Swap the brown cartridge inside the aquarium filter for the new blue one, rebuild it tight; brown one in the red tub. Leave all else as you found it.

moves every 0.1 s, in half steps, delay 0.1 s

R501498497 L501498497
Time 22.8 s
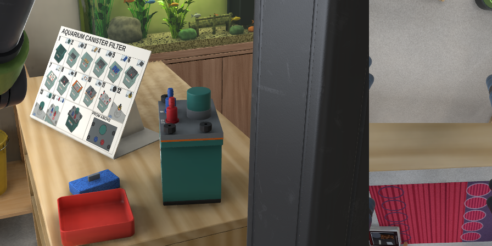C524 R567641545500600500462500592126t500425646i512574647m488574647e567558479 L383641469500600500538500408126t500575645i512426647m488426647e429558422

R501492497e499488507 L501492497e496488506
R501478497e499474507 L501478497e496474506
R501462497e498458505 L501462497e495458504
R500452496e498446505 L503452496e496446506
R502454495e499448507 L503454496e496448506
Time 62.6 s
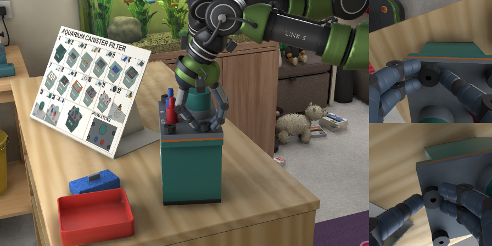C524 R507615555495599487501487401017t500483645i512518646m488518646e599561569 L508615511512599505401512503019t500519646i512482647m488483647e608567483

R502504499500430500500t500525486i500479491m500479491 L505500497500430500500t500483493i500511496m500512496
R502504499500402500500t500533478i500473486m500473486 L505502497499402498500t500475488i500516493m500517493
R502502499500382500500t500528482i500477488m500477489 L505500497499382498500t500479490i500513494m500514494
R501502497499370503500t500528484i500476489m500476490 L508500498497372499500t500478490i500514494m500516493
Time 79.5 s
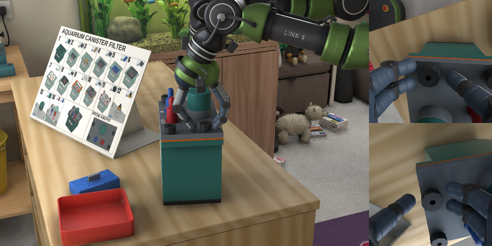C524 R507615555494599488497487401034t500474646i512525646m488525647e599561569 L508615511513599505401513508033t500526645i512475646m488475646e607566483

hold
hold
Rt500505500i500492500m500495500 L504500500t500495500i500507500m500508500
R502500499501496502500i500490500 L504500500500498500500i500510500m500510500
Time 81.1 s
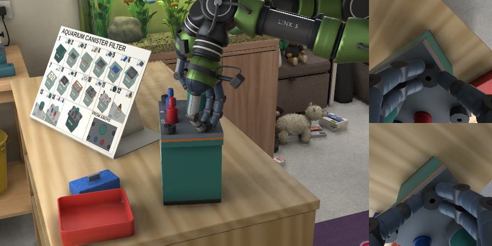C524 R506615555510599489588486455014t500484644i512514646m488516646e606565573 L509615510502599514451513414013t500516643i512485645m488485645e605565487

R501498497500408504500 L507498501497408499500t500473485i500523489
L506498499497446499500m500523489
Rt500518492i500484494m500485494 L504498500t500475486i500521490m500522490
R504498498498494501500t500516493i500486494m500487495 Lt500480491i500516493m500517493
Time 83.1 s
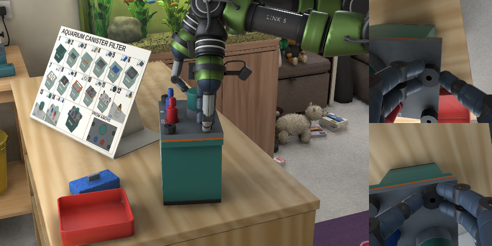C524 R506615555512599494599488501017t500482645i512516647m488518647e607566575 L509615510496599513496512401017t500518644i512484646m488484646e599561490

R504500500500552500500t500497500i500504499m500503499 L502500499500550500500t500503499i500497499m500496499
R507500501502584499500t500493500i500508499m500506499 L502500499500584500500t500506500i500493500m500493500
R507502501502610499500t500494501i500509500m500506500 L502500499501612502500t500508501i500492501m500493501
R508502503502626499500t500495501i500507500 L500502500501628502500t500505501i500494501
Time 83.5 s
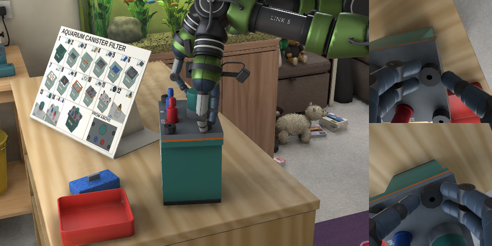C524 R506614555510599490593487465029t500477645i512523646m488523646e607566573 L509615510501599514460513409028t500523644i512478646m488478646e602563488

R508502503500634500500i500503501 L500502500501634502500t500502501
R508500503500636500500 L500502500501636502500
R505500502502636499500t500499500i500499500 L500500500501636502500
R505500502502636499500 L499500503502636504500
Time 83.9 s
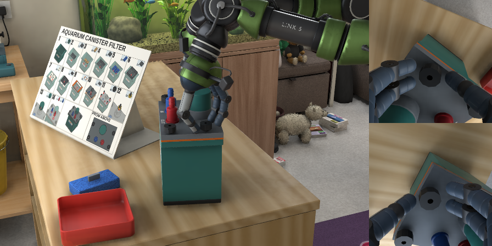C524 R507615555501599485545486412034t500475645i512526647m488525647e603564571 L509615511511599510409514460033t500526645i512475647m488476647e607566485

R505500502502614499500 L499500503500612504500
R505500502503574501500 L498500501500574504500t500501500
R503498501503536501500
hold
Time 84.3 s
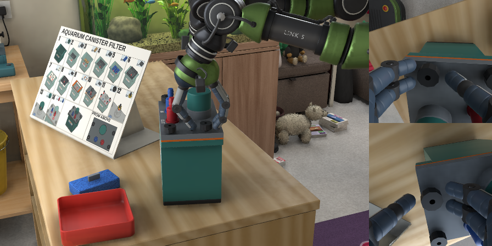C524 R507615555494599487498487401034t500474645i512525646m488525647e599562569 L508615511513599504401513507033t500526645i512475647m488476647e607566483

hold
hold
R502498499500498500500t500504500i500496500m500496500 L505500502500498500500t500496500i500504500m500504500
R502500499500496500500t500508500i500493500m500493500 Lt500490500i500505500m500505500
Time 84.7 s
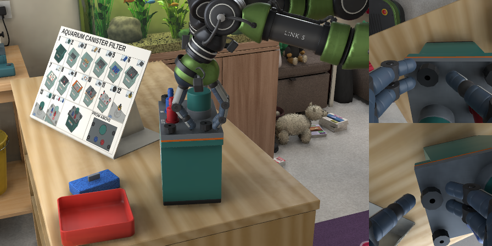C524 R507615555494599488495487401033t500474645i512525646m488525647e599561569 L508615511513599504401512509033t500526645i512476647m488476647e607566483

R502500499500492500500t500511497i500492498m500491498 L504502500500494500500i500505500m500505500
R503500501500488500500t500502500i500498500m500498500 L504502500500488500500t500496500i500505500m500505500
R503500501500476500500t500503500i500496500m500496500 L504500498500474500500t500497500i500505500m500505500
R503500501500460500500t500498501m500497501 L504500500500458500500t500494498i500504498m500505498
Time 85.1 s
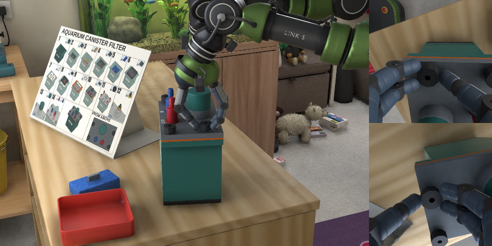C524 R507615555495599487501487401021t500481645i512519646m488519646e599561569 L508615511513599505401513503019t500518645i512482647m488482647e608566483

R502502499500430500500 L505500497500430500500t500481491i500514494m500514494
R501502497501402502500t500514494i500491496m500490496 L505500497500402500500t500471483i500522489m500523489
R501502497501382502500t500528486i500481491m500481491 L507500497500382500500t500472485i500521491
R500500500499372503500t500537478i500474487m500474487 L507498497498372501500t500473485i500521491
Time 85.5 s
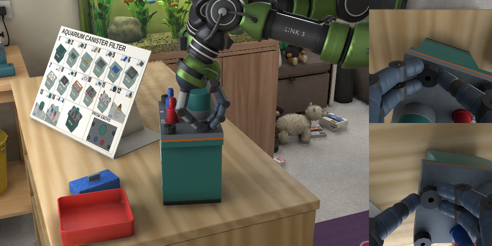C524 R506615555502599486545487412016t500482644i512515645m488515646e603564570 L508615510510599511410513460013t500515643i512484645m488484645e607566485

R501498497499368503500t500534480i500476489m500476488 L508498498498368501500t500472484i500523490m500523489
R501496497499368503500i500475488m500475487 L509498500497368499500t500471484
R502496495499368503500 L509498500497368499500m500523489
R502496495499374503500 L509498500497374499500
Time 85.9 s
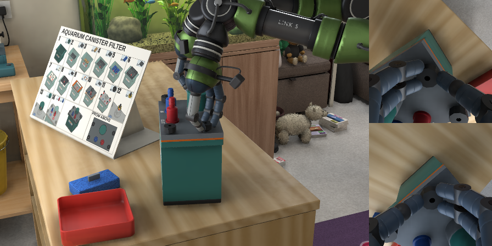C524 R506615555511599490592486463014t500484643i512515645m488515645e606566573 L509615510501599514459513410013t500514643i512484645m488484645e603564488

R503498496500408504500 L509498500497408499500
L506496499498446501500
R504498498499480503500t500530483i500477489m500476489 L504496500
R504496498498494501500i500476489m500476488
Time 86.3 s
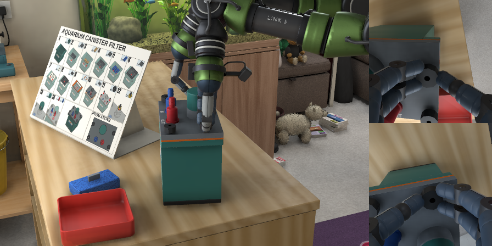C524 R506615554512599495599488502013t500484643i512515645m488515645e607566575 L509615510495599512497512401013t500514643i512484645m488484645e600562490

Rt500526487i500480492m500480491
Rt500523489i500483493m500483492
hold
Lt500473485i500522490m500523490
hold
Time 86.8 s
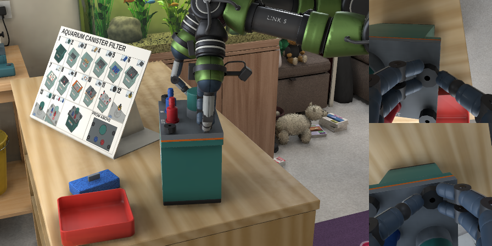C524 R506615554512599494599488503014t500484643i512515645m488515646e607566575 L509615510495599512498512401013t500514643i512484645m488484646e600561490

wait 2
R504496500500502500500t500512496i500491497m500491497 L504498500500502500500t500485494i500512496m500512496
R504496500500506500500t500499500i500499500m500499500 L504498500500506500500t500499500i500501500m500501500
R504498500500518500500t500499500i500501500m500501500 L503498501500518500500t500501500i500499500m500499500
R504498500500534500500t500498500i500503500m500503500 L503498501500536500500t500502500i500497500m500497500
R505500502500568500500t500497499i500504499m500503499 L501500502500568500500t500503499i500497499m500496499
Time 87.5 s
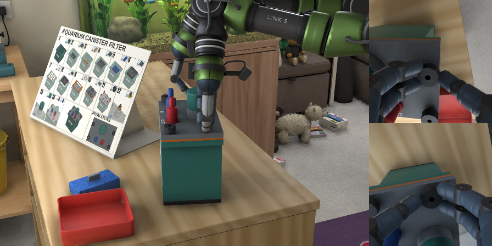C524 R506614554512599493599488495019t500481644i512517646m488517646e607566575 L509615510496599513490512401018t500517644i512482646m488482646e600562490

R505502502500598500500t500495500i500507500m500506500 L500500500500598500500t500506500i500494500m500494500
R508502503500622500500t500494501i500507501m500506501 L500502500501622502500t500507500m500494500
R505500502502632499500m500505501 L500500500501632502500t500508501i500495501
R505500502502634499500 L500500500501634502500t500504501m500497501
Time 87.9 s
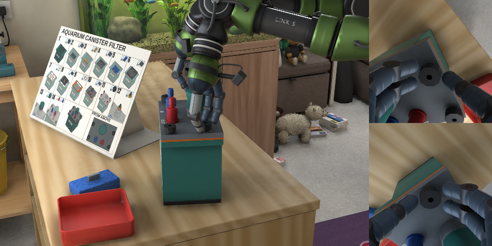C524 R507614555507599487580487441031t500476645i512524646m488523647e606566573 L509615510505599514437514423031t500525644i512477646m488476646e604564487

R505500502502636499500m500502500 L500500500501636502500
R505500502503636501500 L500502500500636504500
R505500502503630501500 L501502502500628504500
R504498503503594501500 L501500502500594504500
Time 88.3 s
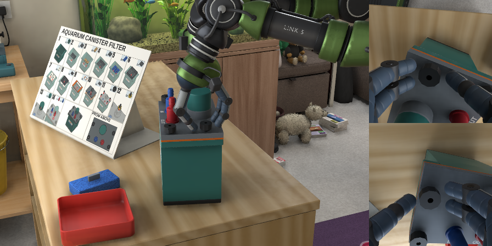C524 R507614555497599486519487403033t500475645i512524646m488525647e601562570 L509615511513599507402513486034t500526645i512475646m488475647e607566484

R504498503502554499500
hold
hold
R503498501
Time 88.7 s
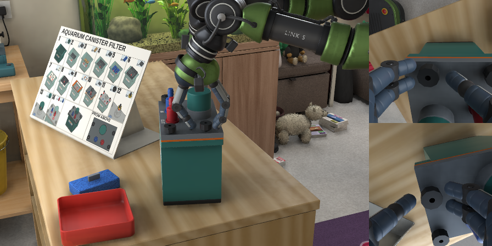C524 R507614555494599488495487401033t500475645i512524646m488525647e599561569 L508615510513599504401512509034t500526645i512475646m488475647e608567483

hold
Rt500507500i500495500m500492500 L504502500t500492500i500508500m500505500
Rt500509500m500490500 L504504500t500490500i500510500
R503502501500496500500t500504500m500495500 L504504500500496500500t500494500i500505500m500505500
R503502501500490500500t500504500i500495500m500495500 L504504500500492500500t500496500i500505500m500505500
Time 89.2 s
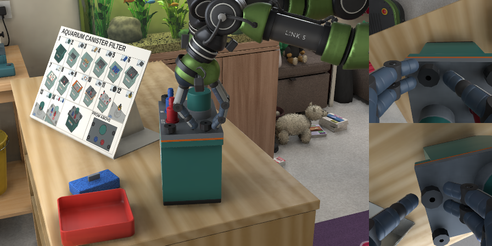C524 R507614555494599487496487401022t500481645i512521646m488519647e598561569 L508615510513599504401512509022t500519645i512482646m488478647e608567483

R503502501500480500500t500499500i500495500m500500499 L504502500500482500500t500501500m500505500
R503502501501468502500i500501500m500499500 L504502500500470500500t500499500i500501500m500501500
R502502499501446502500t500511496i500493497m500490497 L504500500500446500500t500486494i500510496m500510496
R502502499501416502500t500520491i500487494m500484494 L505500497500416500500t500474487i500519492m500519492
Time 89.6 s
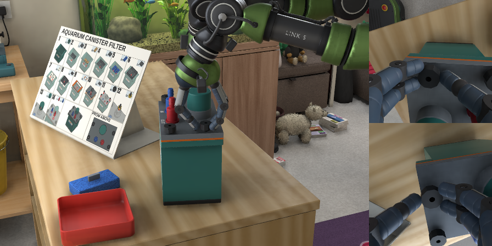C524 R507614555496599487507487401020t500481645i512518647m488518647e600562569 L509615510512599506401512498019t500519645i512484647m488482647e608567483

R502502499500390500500t500522490i500484494m500482493 L506500499500390500500t500478489i500516493m500516493
R502500499500376500500t500524488i500484493m500481491 L508500498500374500500t500478489i500516493m500516493
R501500497501370502500t500525487i500482493m500479491 L508498498498368501500t500476488i500518492m500518492
R503498496499368503500t500528485i500479491m500476489 L508498498497368499500t500474486i500519491m500519491
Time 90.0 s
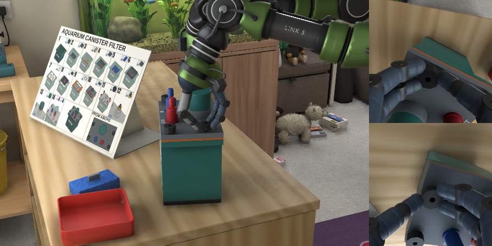C524 R506615555504599486560487421014t500484644i512515645m488515646e604565571 L509615510508599512418513444014t500516644i512486646m488484646e607566486

R503498496499368503500t500531482i500477489m500474487 L509498500497368499500
R503498496499368503500 L507498501497368499500
R503500496500388504500i500478490m500475488 L507498501498388501500i500520490m500520491
R503500496500426504500t500530483m500476488 L506498499498426501500
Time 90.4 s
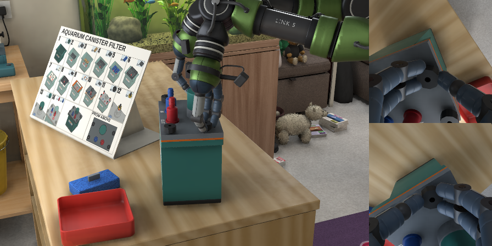C524 R506615554512599492597487480013t500484644i512515645m488515645e607566574 L509616510498599514475513404013t500515643i512486645m488484645e601562489

L504496500t500473486i500521490m500521491
R504498498498488501500 Lt500473485i500522490m500522490
Rt500527485i500480491m500478490 Lt500477489i500518492m500518492
Rt500524487i500483492m500480491 Lt500481492i500515494m500515494
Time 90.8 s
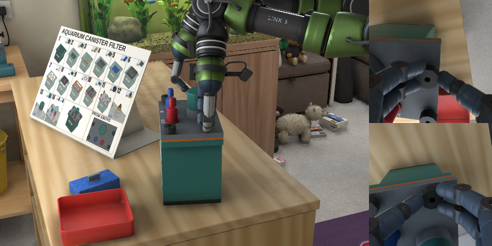C524 R506615554512599495599488503013t500484644i512515645m488515645e607566575 L510615510495599513498513401013t500515643i512486645m488484646e600562490

Rt500517493i500488496m500487495 Lt500485494i500511496m500511496
R504500500500502500500t500506498i500496499m500495499 L503498501500502500500t500495498i500504499m500504499
R504500500500506500500t500499500i500501500m500501500 L502498499500506500500t500500499i500499500m500499500
R504500500500518500500t500498500i500502500m500502500 L502500499500518500500t500502500i500498500m500498500
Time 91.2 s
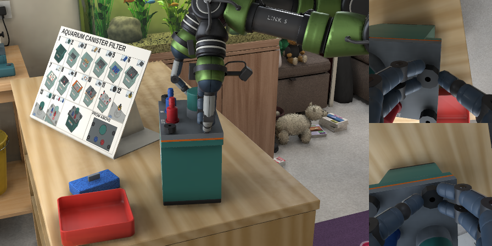C524 R506614554513599494599488502016t500483644i512516646m488516646e607566575 L510615510495599513497513401016t500517644i512485646m488483646e600561490

R504500503500536500500t500498500i500503500m500503500 L500500500500536500500t500502500i500497500m500497500
R504502503500568500500t500497500i500504500m500504500 L500500500500568500500t500503500i500496500m500496500
R506502504500598500500t500494500i500506500m500507500 L500500500500600500500t500507501i500492500m500494500
R506502504500620500500t500494501i500506501 L500502500501622502500t500507501i500492500
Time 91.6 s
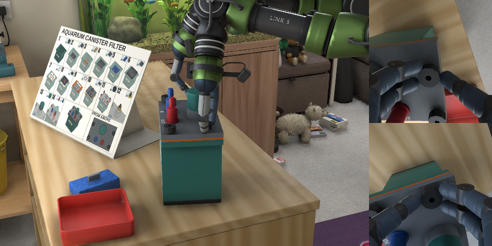C524 R506615555511599490595487472024t500479644i512520646m488520646e607566574 L509615510500599514468513406024t500521644i512480646m488479646e602563489

R505500502503632501500 L500502500501632502500t500505501i500495500
R505500502503636501500 L500502500501634502500
R506500499503636501500 L501502502499636503500
R504500500502636499500i500501500 L501500502500636504500
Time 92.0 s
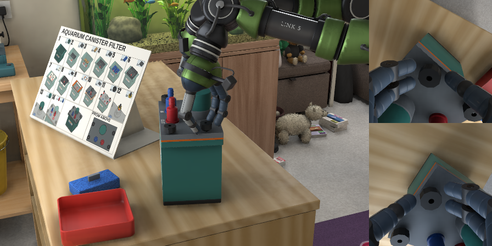C524 R507615555502599486553487416032t500475645i512524646m488524646e604564571 L509615511510599511414514452033t500525645i512475646m488475646e606566486

R507500501502628499500t500499500 L501500502500628504500
R505500502502594499500 L501500502502594504500
R505500502502554499500
hold
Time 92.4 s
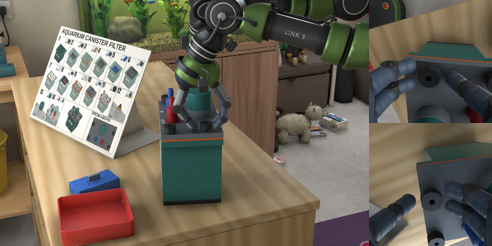C524 R507615555495599487501487401033t500474645i512525647m488524646e600562569 L508615511513599505401513504033t500525645i512475646m488475646e608566484

L504500500
hold
hold
Rt500508500i500495500m500492500 Lt500493500i500507500m500507500
